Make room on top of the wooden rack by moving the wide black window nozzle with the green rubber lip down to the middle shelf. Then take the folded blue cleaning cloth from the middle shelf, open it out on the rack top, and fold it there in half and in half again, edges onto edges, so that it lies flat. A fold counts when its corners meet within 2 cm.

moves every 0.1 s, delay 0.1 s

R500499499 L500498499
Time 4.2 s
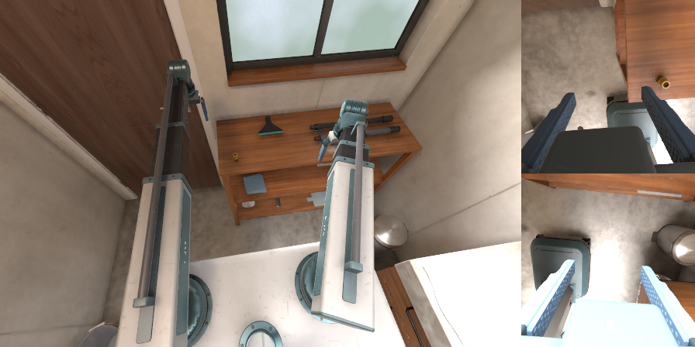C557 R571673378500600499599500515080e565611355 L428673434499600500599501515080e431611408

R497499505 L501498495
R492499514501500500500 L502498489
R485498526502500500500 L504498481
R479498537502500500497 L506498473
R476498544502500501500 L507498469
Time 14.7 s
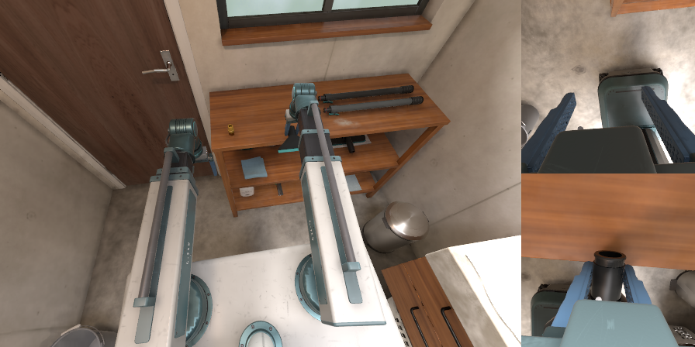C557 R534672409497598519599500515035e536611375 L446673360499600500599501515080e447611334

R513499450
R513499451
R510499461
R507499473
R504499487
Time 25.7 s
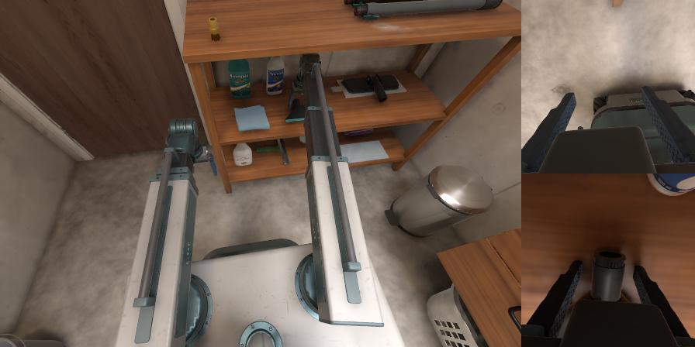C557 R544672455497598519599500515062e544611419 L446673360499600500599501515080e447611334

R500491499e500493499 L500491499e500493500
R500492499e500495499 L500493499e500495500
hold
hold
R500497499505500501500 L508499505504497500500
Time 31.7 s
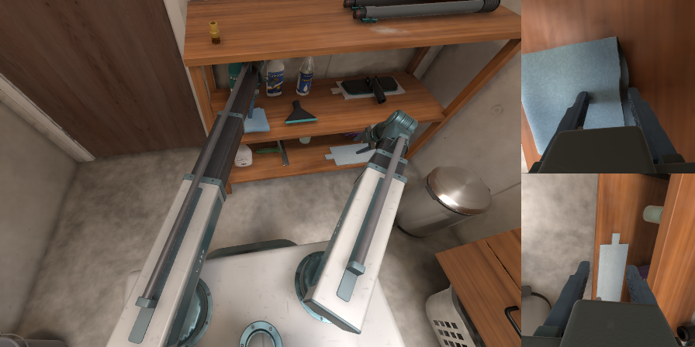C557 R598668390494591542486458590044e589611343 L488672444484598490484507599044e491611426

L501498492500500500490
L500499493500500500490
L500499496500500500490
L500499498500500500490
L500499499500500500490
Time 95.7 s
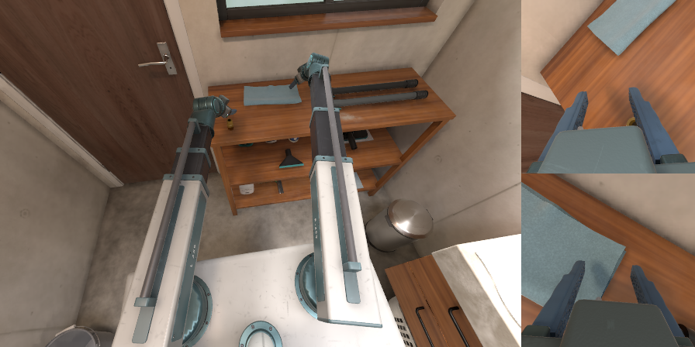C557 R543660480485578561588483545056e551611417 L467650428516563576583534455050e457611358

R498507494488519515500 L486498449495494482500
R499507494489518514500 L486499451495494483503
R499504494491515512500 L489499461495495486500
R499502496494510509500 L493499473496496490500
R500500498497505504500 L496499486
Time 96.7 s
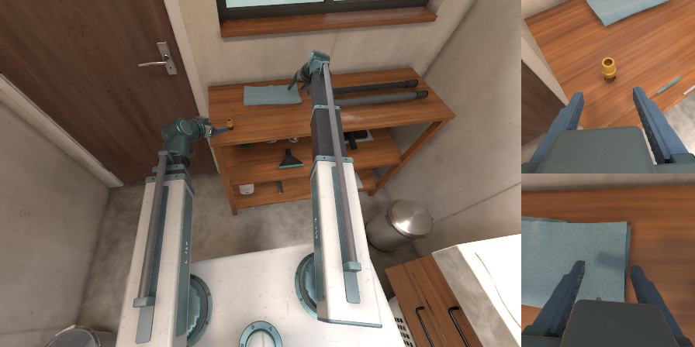C557 R542664477481585550598515511056e552611422 L460651402528563572593500464060e444611332

R500504499494499499500
R501510499489499498500
R501511501487499498500
R500510500487499498500
R500508499487499498500
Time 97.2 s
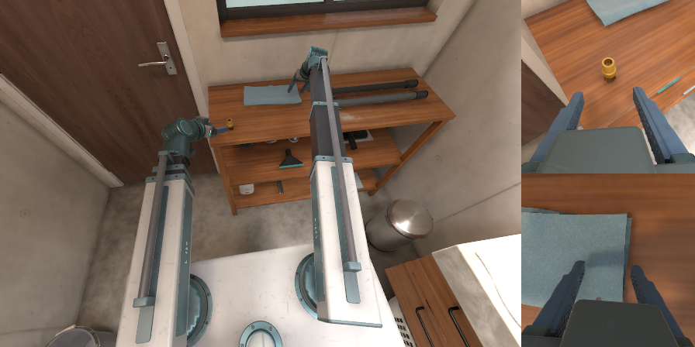C557 R543668478483592536598514510056e552611429 L460651402528563572593500464060e444611332

R500506499488499498500
R500503499492500499500
hold
hold
R500498499499500500500
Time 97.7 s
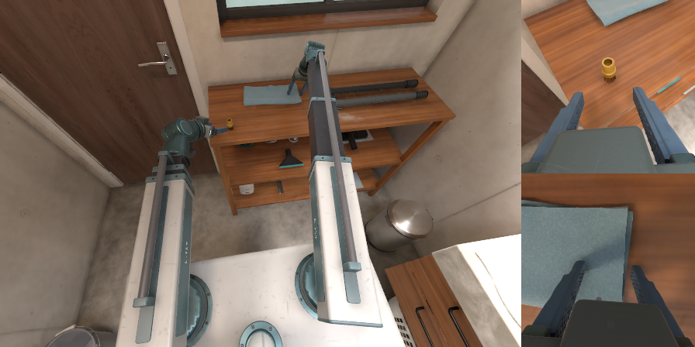C557 R543671477485596522599514509056e551611439 L460651402528563572593500464060e444611332

R500499500498500500500
hold
hold
hold
R500499499499500499500
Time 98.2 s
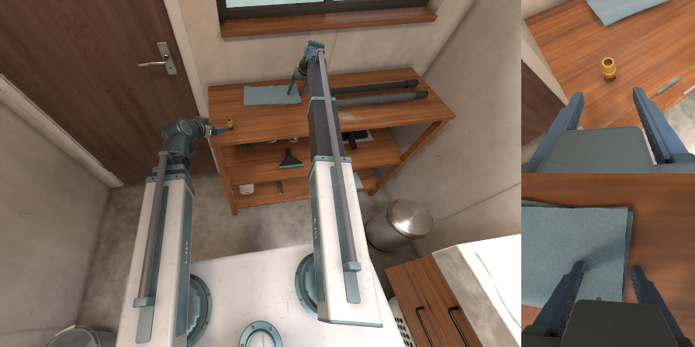C557 R543672478485597520599514509056e551611441 L460651402528563572593500464060e444611332

R500500499497500498500
hold
hold
R496499498500500500482
R492499498500500500463
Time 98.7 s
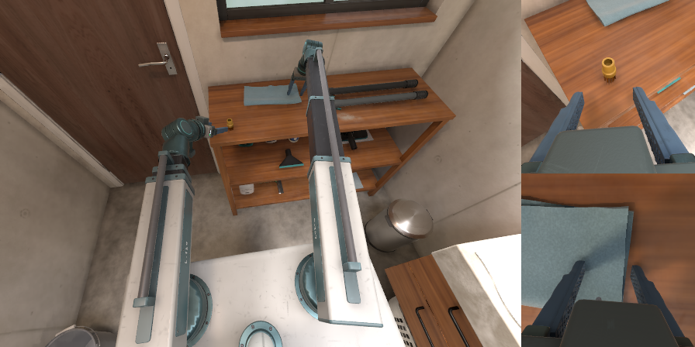C557 R543672478487598518599512509056e550611443 L460650402528563572593500464060e444611332

R489499498
R485498497500500502460
R486498498500500502490
R490498498500500501490
R495498499500500501490
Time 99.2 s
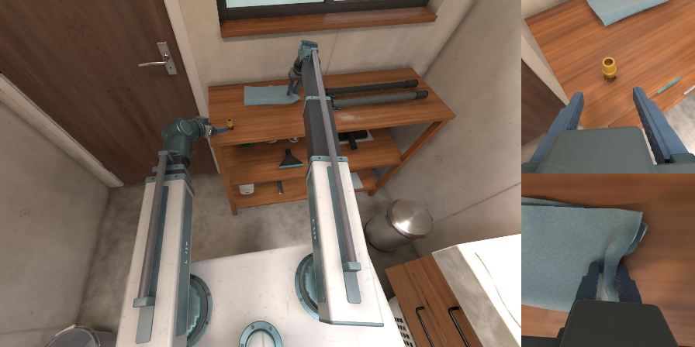C557 R538672477487598518599512509017e546611442 L460650402528563572593500464060e444611332

R497499499500500501491
R499499499500500500490
R501498499500500499490
R502499500500500499494
R501499500500500500494 L500499500
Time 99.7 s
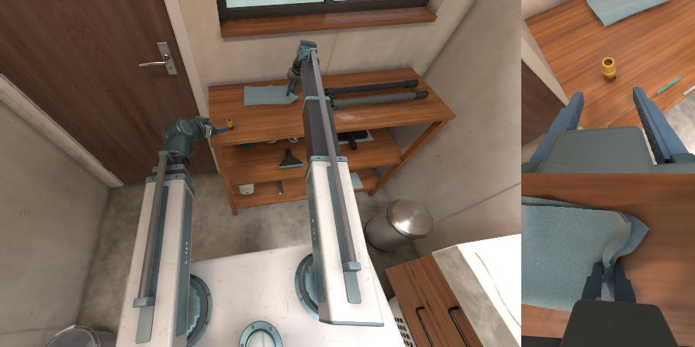C557 R537672477486597518599512509012e545611442 L460650402528563572593500464060e445611332

R501499500500500500494
R501499500500500499491
R502499500500500499494
R501499499500500499495
R501499499500500499494
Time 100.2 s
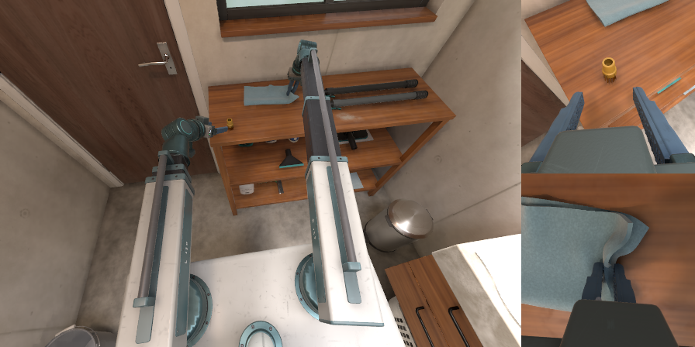C557 R537672477486597517599513509012e545611442 L460650402528563572593500464060e444611332

R501499500500500499494
R502499500500500499495
R502499499500500499495
R502499500500500499495
hold
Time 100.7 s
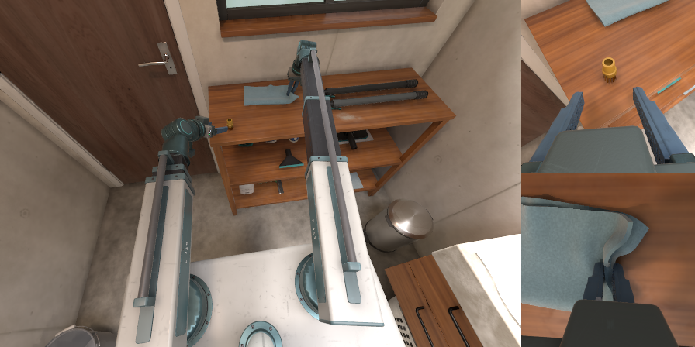C557 R537672477486597517599513509009e545611442 L460650402528563572593500464060e444611332

hold
R500497499505500497500
R499495499510501495500
R497490499516502491500
R494486500519503487500
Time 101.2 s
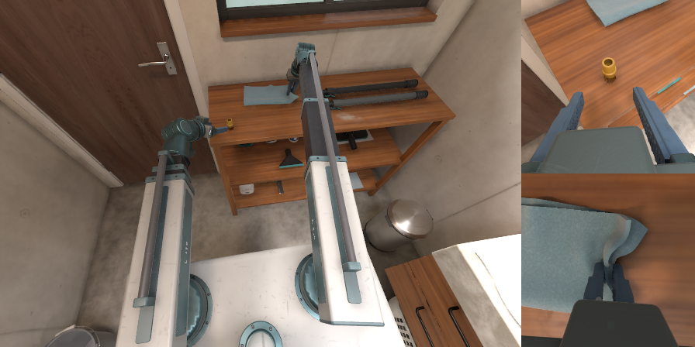C557 R536671477491596527599507508009e543611438 L459650402528563572593500464060e444611332

R491487499513503483500
R490490498505504479500
R490489498500505476500 L500498499
R489486498499505475500
R484483498497505475500
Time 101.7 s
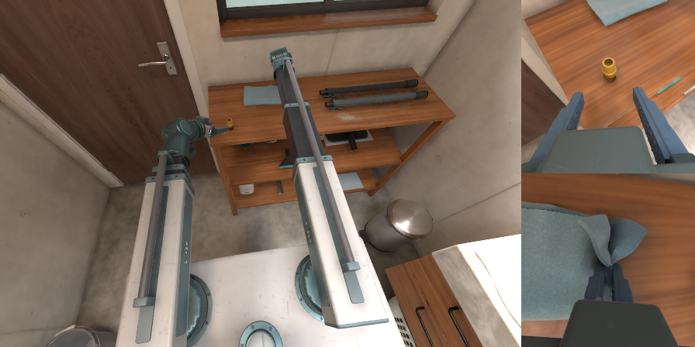C557 R532666477527588540595470502008e521611427 L460651402528563572593500464060e444611332

R479481497496506476500
R474478497494506477500
R470477496493506479500
R466481497494505484500
R465487496495503490500
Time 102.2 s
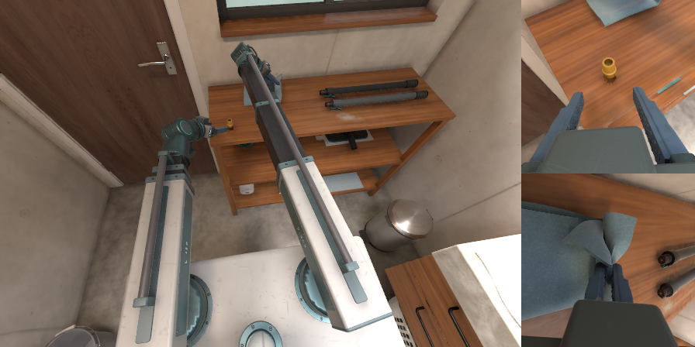C557 R518656475564572527575434498008e489611434 L460650402528563572593500464060e445611332

R464497495496501498500
R462506496497500504500
R462514496496500510500
R463518496495500514500
R471516497495500513500
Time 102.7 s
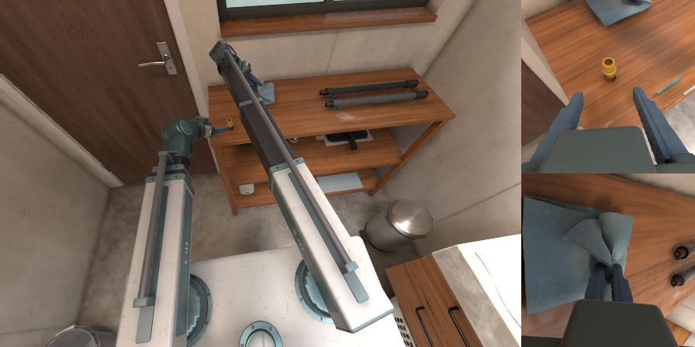C557 R498659474560577521578438502007e470611438 L460650402528563572593500464060e445611332

R481511497496500510500
R491505498
R497500499
R500499499500500501500
hold
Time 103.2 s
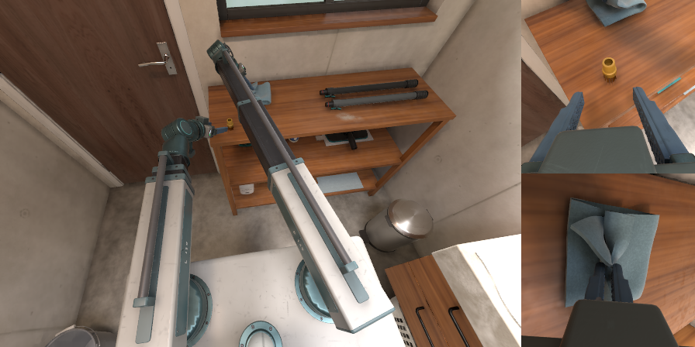C557 R490664473551584517585447504007e468611440 L460650402528563572593500464060e445611332

hold
hold
R499499499500500501500
R498499499
R498499499
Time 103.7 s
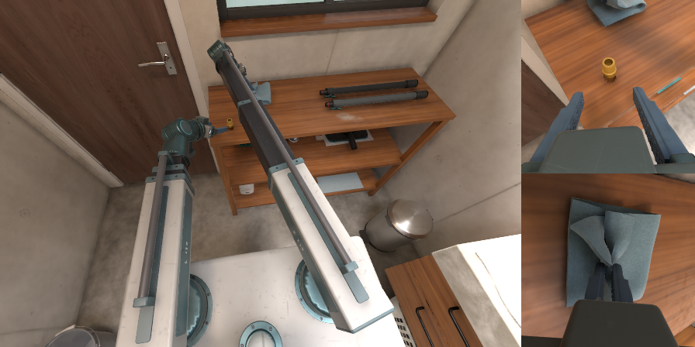C557 R490664473550585517586449504007e468611440 L460650402528563572593500464060e445611332

hold
hold
hold
R501498500500500500521
hold
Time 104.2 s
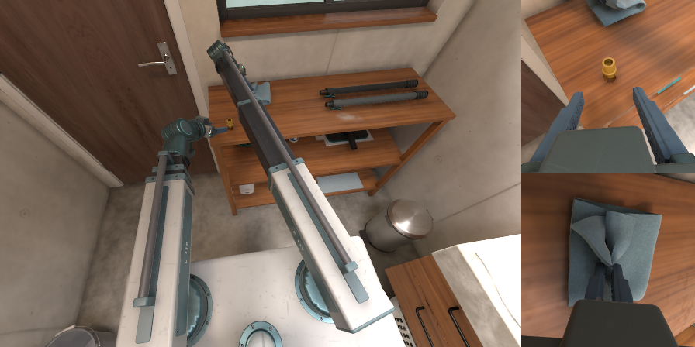C557 R490664473550585517586449504007e468611440 L460650402528563572593500464060e445611332

R500498499
hold
hold
hold
hold
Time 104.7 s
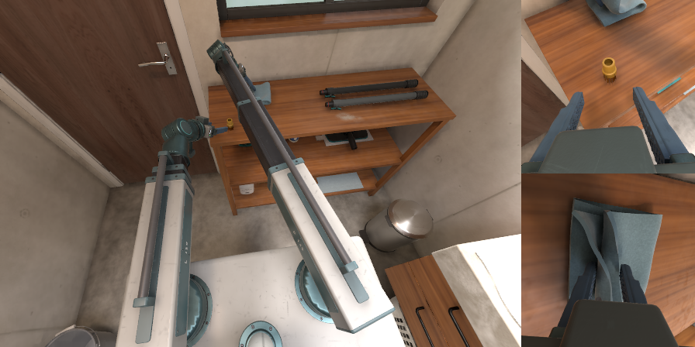C557 R490664473550585517586449504028e468611440 L460650402528563572593500464060e445611332

R501498499500500500497
hold
R501498499500500500496
hold
R500498500500500500503
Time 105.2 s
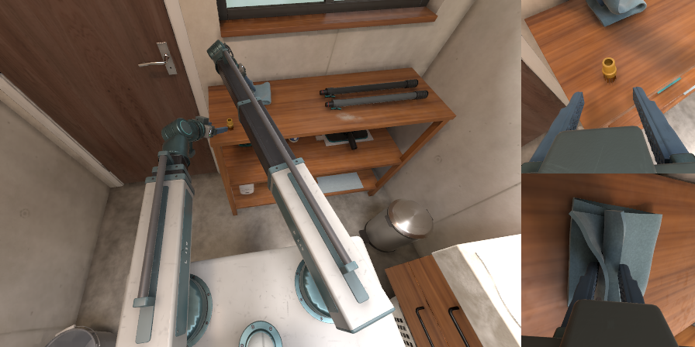C557 R490664473550585516586449505024e468611440 L460650402528563572593500464060e445611332

hold
R500498499
hold
hold
hold
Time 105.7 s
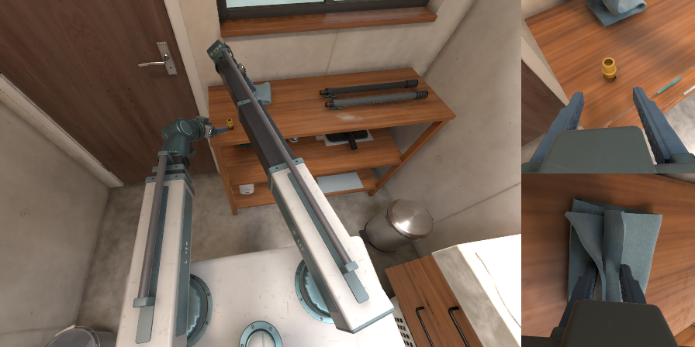C557 R490664473550585516586449505027e468611440 L460650402528563572593500464060e445611332

hold
hold
R497498499501499500500
R493498499
R487497498502500500500
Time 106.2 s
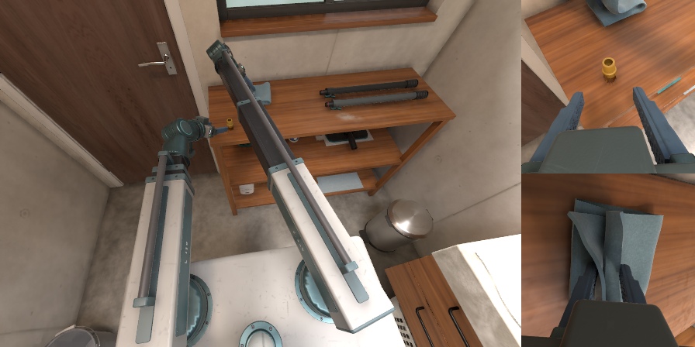C557 R489664473550585517586449505027e467611439 L460650402528563572593500464060e445611332

R483495498504499499500
R482494497506498499500
R483492497508498499500
R487490498513497500500
R491487499517495501500
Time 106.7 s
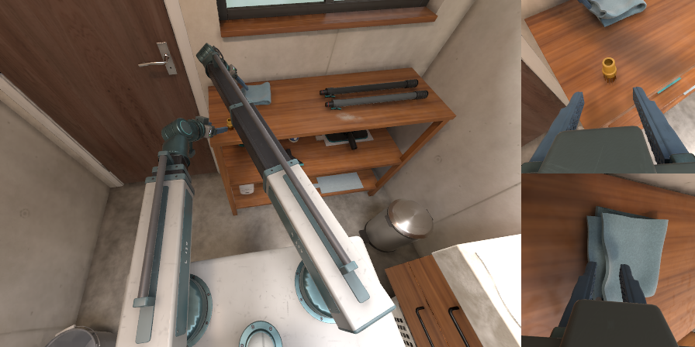C557 R480662472551582528585447501027e460611434 L460650402528563572593500464060e445611332

R496483499519495501500
R497480499520494502500
R497482499517495502500
R498485498511497501500
R499491499506498500500
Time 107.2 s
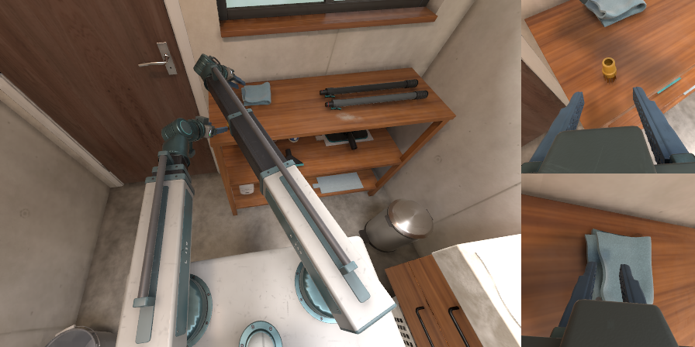C557 R478654472545569557587450492027e461611416 L460650402528563572593500464060e445611332

hold
hold
hold
hold
hold
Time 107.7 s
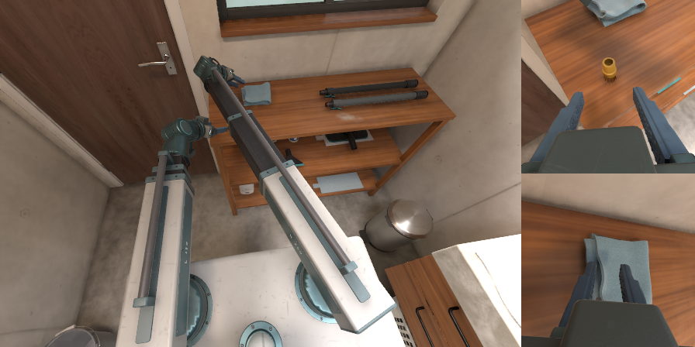C557 R477653472544567560587451492027e461611413 L460650402528563572593500464060e445611332

R501498500
hold
hold
hold
R503502494501498505503
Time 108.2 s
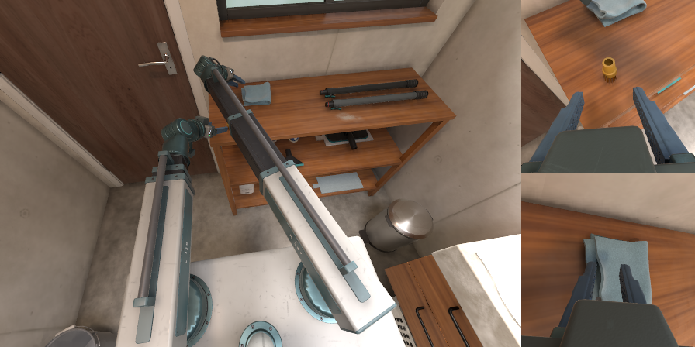C557 R477653472544567560587451492027e461611413 L460650402528563572593500464060e445611332

R505505489501496510491
R508506482502494515500
R508506478503492520485
R510503476504491523500
R510502477502492522500
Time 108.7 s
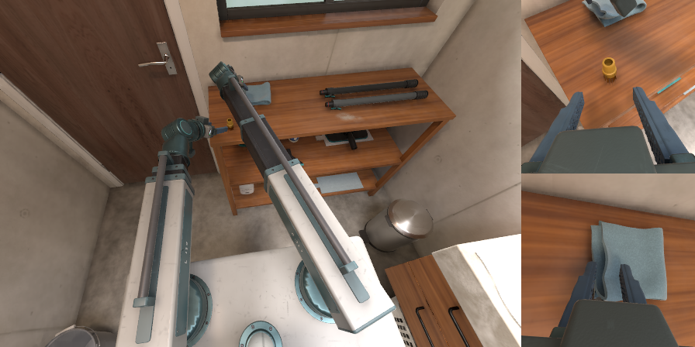C557 R481657464519573566597475500020e476611403 L460650402528563572593500464060e445611332

R509509480494494517500
R507518486486496512500
R504519494484498506500
R502517500484499501500
R502515502485500499500
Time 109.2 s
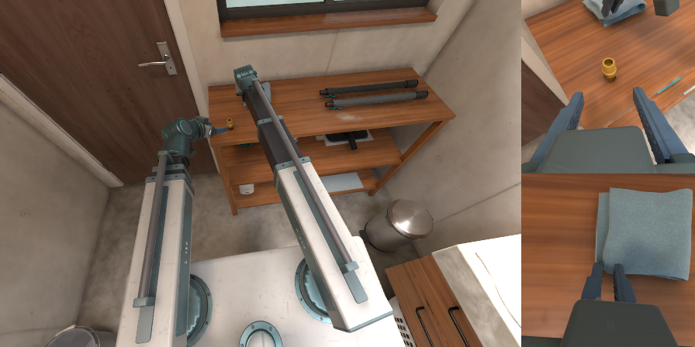C557 R484664457496585552600499509012e494611399 L460650402528563572593500464060e444611332

R502512503486500499500
R501509502488500499500
R501505501491500499497
R501501500496500500509
R500499500499500500500
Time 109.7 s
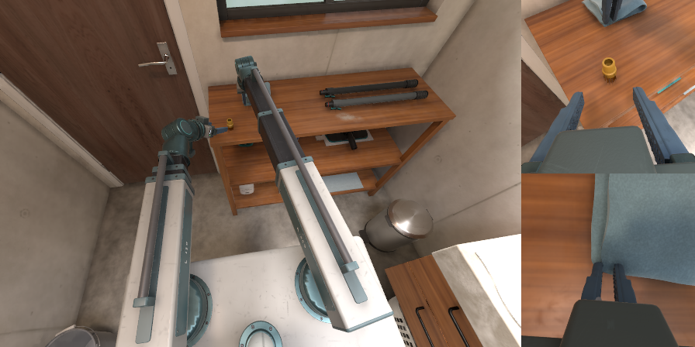C557 R485670459497594533600500509012e493611414 L460651402528563572593500464060e445611332

R500499499500500500490
R500499499500500500503
hold
hold
hold
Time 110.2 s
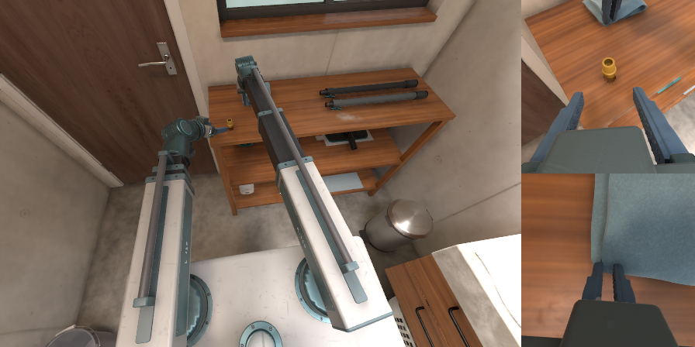C557 R485670459497595533600500509007e493611415 L460651402528563572593500464060e444611332

hold
hold
hold
R501496500504500500500
R501492500508500501500
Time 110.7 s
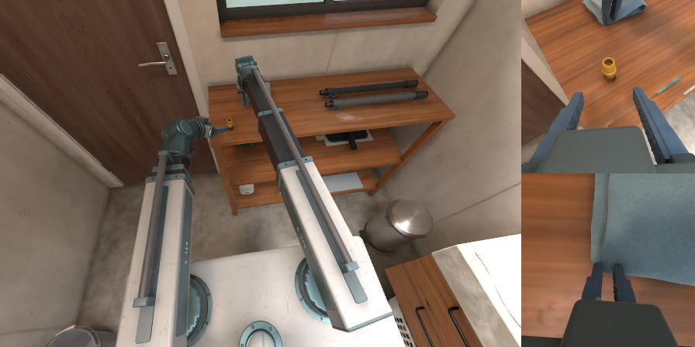C557 R485670459497594533600500509012e493611415 L460651402528563572593500464060e444611332

R500487499513500501500
R500483500516500501500
R501480501517500501500
R504479505517500502500
R511482513513500501500
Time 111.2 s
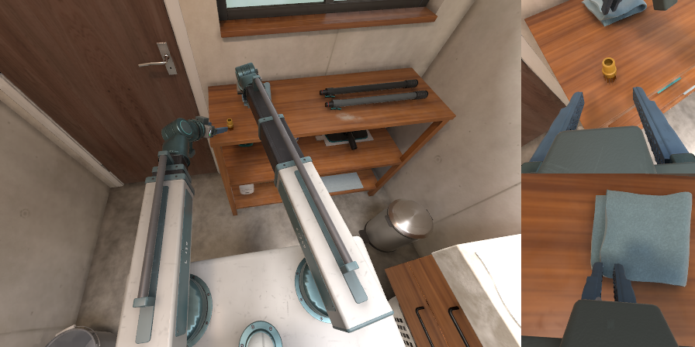C557 R485663460496583556600499509012e495611402 L460651402528563572593500464060e444611332

R518488522508500501500
R521491528506500500500
R523492529505500500503
R523496527
R523499527500500500496
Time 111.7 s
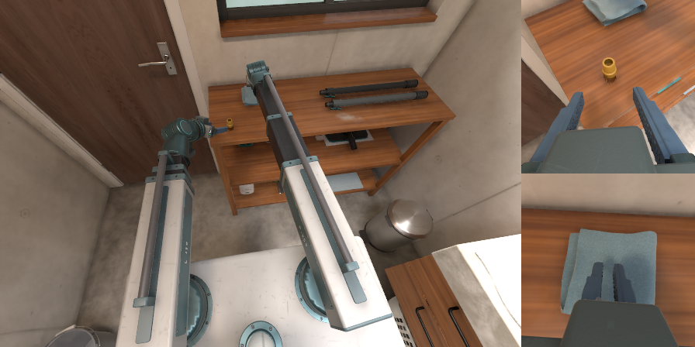C557 R495658473495575566600499509012e503611406 L460651402528563572593500464060e444611332

R523503527497500500500
R522505526495500500495
R518508521493500499500
R512510515492500499500
R506512508489500499500
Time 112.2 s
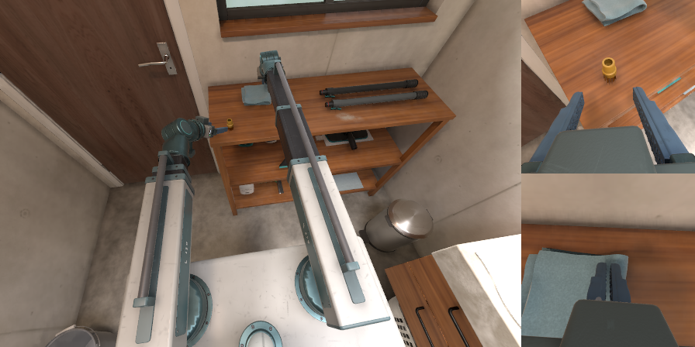C557 R506661486495580559600499510004e512611423 L460651402528563572593500464060e444611332

R503513502487500499500
R500513500487500499500
R499511499487500499500
R499508499490500499500
R500505499493500499500
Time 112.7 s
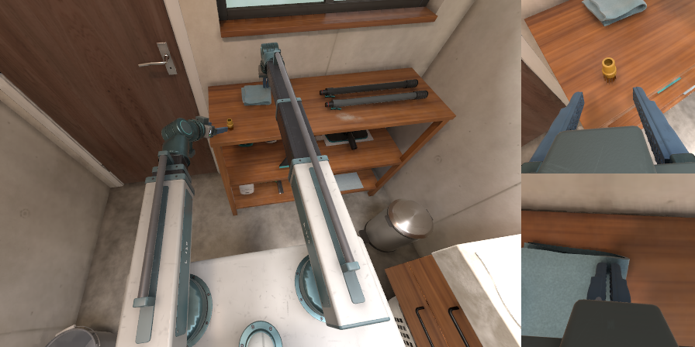C557 R507668488497592540600500510004e513611438 L460651402528563572593500464060e444611332

R500502499496500500500
hold
R500499499
hold
R500498499501500500500
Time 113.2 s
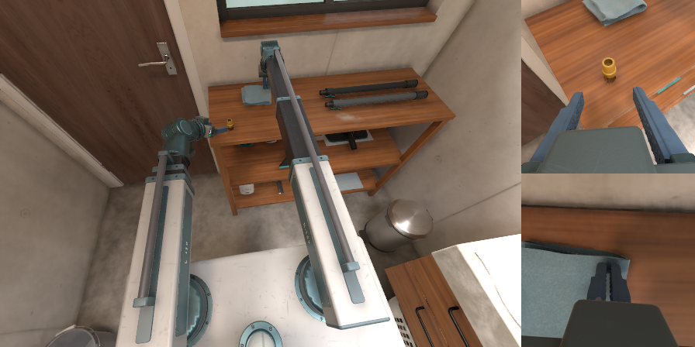C557 R507670488497594535600500510004e513611442 L460651402528563572593500464060e444611332

R499495499505500500500
R497492499508500500500
R493493498507500500500
R490495498504500501500
R490496499
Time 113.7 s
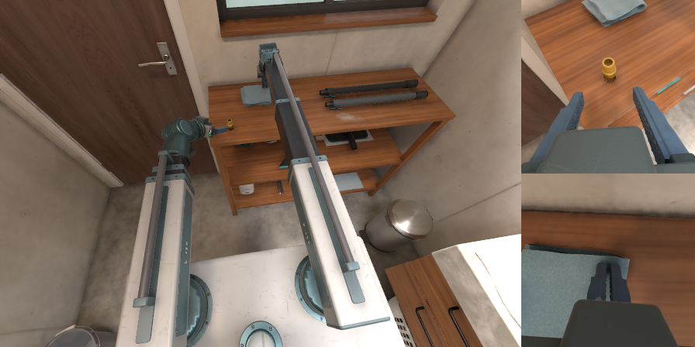C557 R505668488497590543600499510004e511611437 L460651402528563572593500464060e444611332

R491497499501500500500
R494498499
hold
R500498499
hold
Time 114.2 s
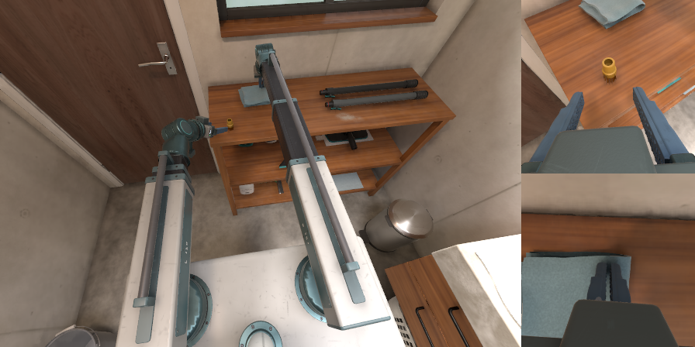C557 R502667488496590543600499509004e508611436 L460651402528563572593500464060e444611332

hold
hold
hold
R499498499
hold
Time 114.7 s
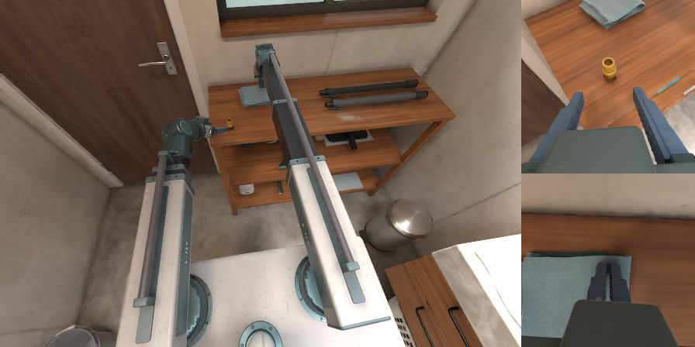C557 R502667488496590544600499510004e508611436 L460651402528563572593500464060e444611332

hold
hold
R500496499502500500500 L501499509500498500495
R501495499504500501500 L502499521500495500482
R501493499506499501500 L503500535500491500500
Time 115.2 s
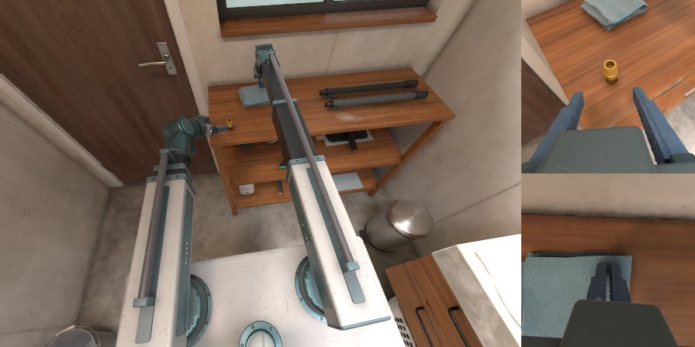C557 R501667488496589545600499510004e508611436 L460651405526564573594500466060e445611333

R502490499507499501500 L503500544499488500470
R503489499507499501500 L504500549499487500500
R506490500507498501500 L505500549499487500472
R512492501505497501500 L505501549499488500500
R517495501503497500500 L504502548498488501495
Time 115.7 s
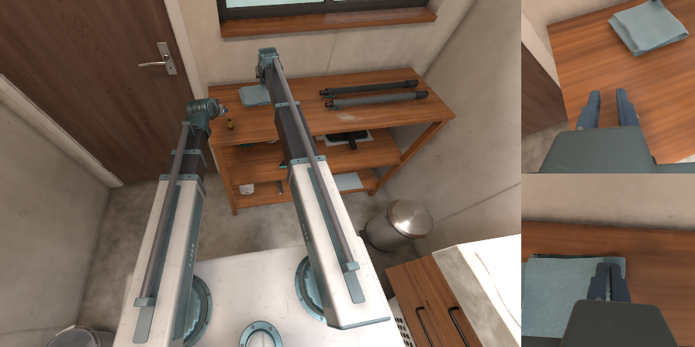C557 R503663488493583555599500512004e511611429 L462652430510565575599500487019e454611355

R519498501501497500500 L504506547496488500500
R518499501499497500500 L505509547494488499496
R515502500497498499500 L505510546492488499500
R509504500495499499500 L505510545492488500500
R505506500493500499500 L505510544492489500500
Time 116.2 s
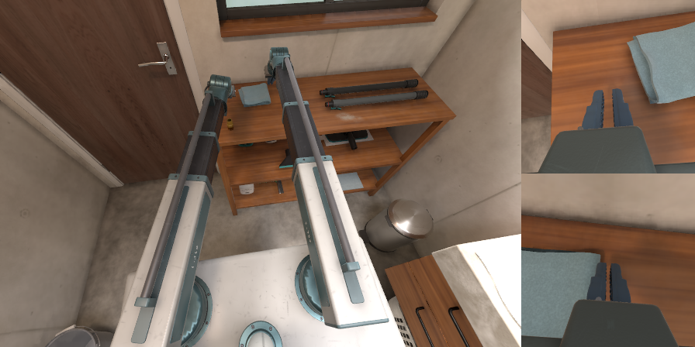C557 R512664488491584553599500517004e520611430 L465656457494573568600499510010e464611385

R505507499492501499500 L504510543491490499497
R503506499492500499500 L503512535489493498500
R501505499493500499500 L502514525488496497500
R500504499494500498500 L500514518487498497500
R500503499494500498500 L500513513486500497500
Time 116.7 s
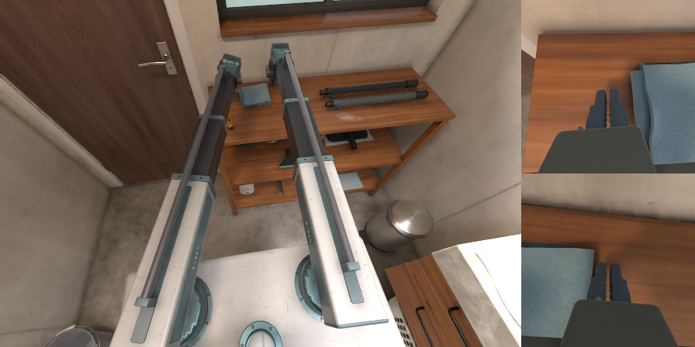C557 R514668488493591541599500517004e521611437 L467664476488585551597500524004e471611416

R499503499494500499500 L500510508487500497500
R499503499494500499500 L500507503489500497500
R499502499493500499500 L500505501490500497500
R499502499494500499500 L500504500491500497500
R500501499495500499500 L500503500493500498500
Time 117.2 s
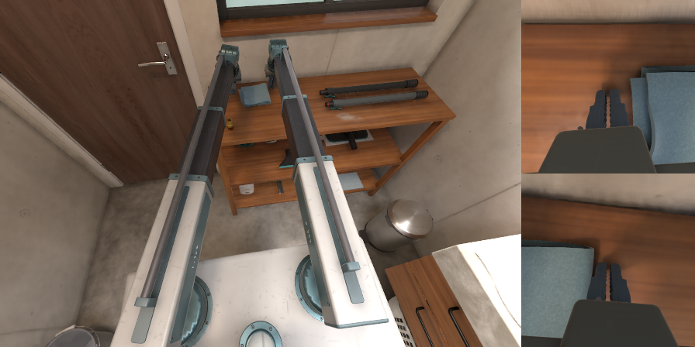C557 R514671489495595530599500517004e520611444 L467670480492595531597500524004e469611433

R500499499497500499500 L500501499495500499500
R500498499498500500500 L500499499497500499500
hold
hold
hold
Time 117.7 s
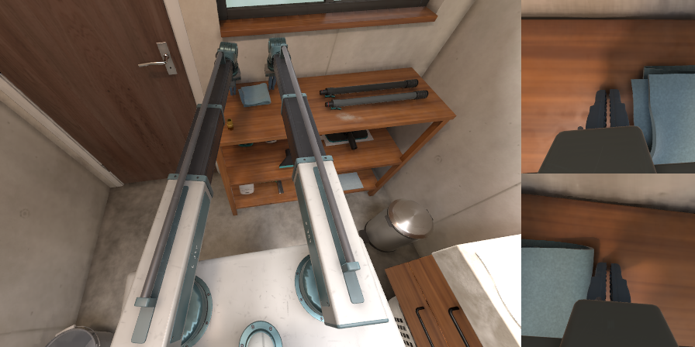C557 R514672488495597526599500517004e519611448 L467672480494597525597500524004e467611439

R499497499 L505497501
R498497499 L509497502
R498497499 L509497502
R498497499 L507497501
L506497501
